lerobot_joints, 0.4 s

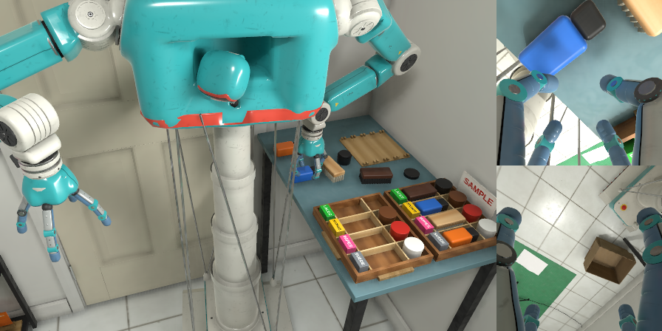R joints 37 70 -35 125 -101 98 146, 354 -333 328, 0 0 -100, 0 100 0, 126, tips 0 -73 123, 72 0 123, 0 72 123, -72 0 123. L joints -36 50 -68 131 -17 -73 -4, -58 236 76, 0 0 -100, -29 96 0, 55, tips 0 35 123, 34 0 123, 0 -34 123, -34 0 123. Torso joints 657. Base. Camera 918 -69 864, -79 10 -61, 12 99 0
{"right_j1.pos": 36.6, "right_j2.pos": 70.1, "right_j3.pos": -35.5, "right_j4.pos": 125.1, "right_j5.pos": -100.5, "right_j6.pos": 98.0, "right_j7.pos": 145.8, "right_grip.pos": 100, "right_thumb_x.pos": 0.0, "right_thumb_y.pos": -72.6, "right_thumb_z.pos": 123.2, "right_index_x.pos": 72.4, "right_index_y.pos": 0.0, "right_index_z.pos": 123.3, "right_middle_x.pos": 0.0, "right_middle_y.pos": 72.4, "right_middle_z.pos": 123.3, "right_ring_x.pos": -72.4, "right_ring_y.pos": 0.0, "right_ring_z.pos": 123.3, "left_j1.pos": -36.2, "left_j2.pos": 49.5, "left_j3.pos": -67.6, "left_j4.pos": 131.4, "left_j5.pos": -16.7, "left_j6.pos": -73.1, "left_j7.pos": -3.9, "left_grip.pos": 44, "left_thumb_x.pos": 0.0, "left_thumb_y.pos": 34.6, "left_thumb_z.pos": 123.0, "left_index_x.pos": 34.4, "left_index_y.pos": 0.0, "left_index_z.pos": 123.0, "left_middle_x.pos": 0.0, "left_middle_y.pos": -34.2, "left_middle_z.pos": 122.9, "left_ring_x.pos": -34.3, "left_ring_y.pos": 0.0, "left_ring_z.pos": 123.3, "t1.pos": 656.9, "forward.pos": 0.0, "left.pos": 0.0, "turn_left.pos": 0.0}

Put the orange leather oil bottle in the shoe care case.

{"right_j1.pos": 36.6, "right_j2.pos": 70.1, "right_j3.pos": -35.5, "right_j4.pos": 125.1, "right_j5.pos": -100.5, "right_j6.pos": 98.0, "right_j7.pos": 145.8, "right_grip.pos": 100, "right_thumb_x.pos": 0.0, "right_thumb_y.pos": -72.5, "right_thumb_z.pos": 123.2, "right_index_x.pos": 72.3, "right_index_y.pos": 0.0, "right_index_z.pos": 123.3, "right_middle_x.pos": 0.0, "right_middle_y.pos": 72.3, "right_middle_z.pos": 123.3, "right_ring_x.pos": -72.3, "right_ring_y.pos": 0.0, "right_ring_z.pos": 123.3, "left_j1.pos": -41.1, "left_j2.pos": 48.8, "left_j3.pos": -85.4, "left_j4.pos": 119.4, "left_j5.pos": -38.1, "left_j6.pos": -68.4, "left_j7.pos": -18.4, "left_grip.pos": 44, "left_thumb_x.pos": 0.0, "left_thumb_y.pos": 35.0, "left_thumb_z.pos": 123.0, "left_index_x.pos": 34.5, "left_index_y.pos": 0.0, "left_index_z.pos": 123.0, "left_middle_x.pos": 0.0, "left_middle_y.pos": -35.1, "left_middle_z.pos": 122.9, "left_ring_x.pos": -35.0, "left_ring_y.pos": 0.0, "left_ring_z.pos": 123.2, "t1.pos": 656.9, "forward.pos": 0.0, "left.pos": 0.1, "turn_left.pos": 0.0}
